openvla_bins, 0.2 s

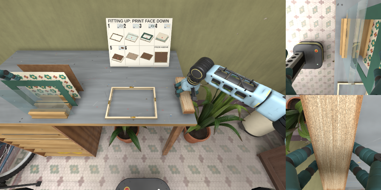R 225 -14 674, 0 40 92, -100 -1 0, 47, tips 18 -32 131, 19 32 131, -19 32 131, -19 -32 131. L -497 0 422, 0 62 78, 0 -78 62, 112, tips 19 79 123, 19 -80 123, -19 -79 123, -19 79 123. Base. Head 0 51. Camera 1430, 0 -62 -78

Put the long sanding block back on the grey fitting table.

128 128 127 128 128 128 74 128 128 128 128 128 128 128 128 128 128 128 128 128 129 127 128 128 128 255 128 128 128 128 128 128 128 128 128 128 128 128 134 128 128 128 128
